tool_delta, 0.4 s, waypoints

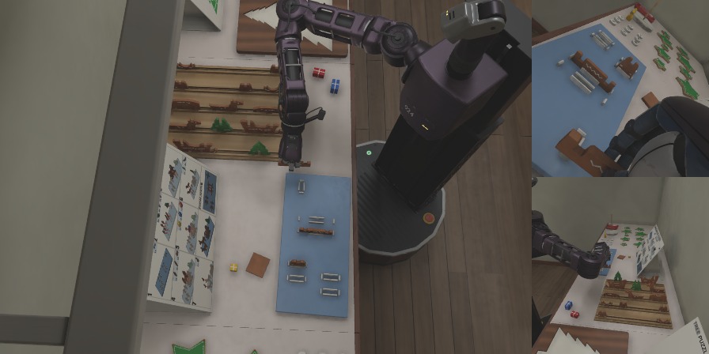R 90 1386 595, 1 100 -4, -8 -4 -100, 4, tips 13 31 104, 20 47 105, 5 48 105, -8 36 47, -18 35 43. Base. Camera 1485, 0 93 37, 100 0 0

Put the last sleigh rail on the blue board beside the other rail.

R547591520499500502496t501507497i499497499m500498499r500500501l500500502 B500500500
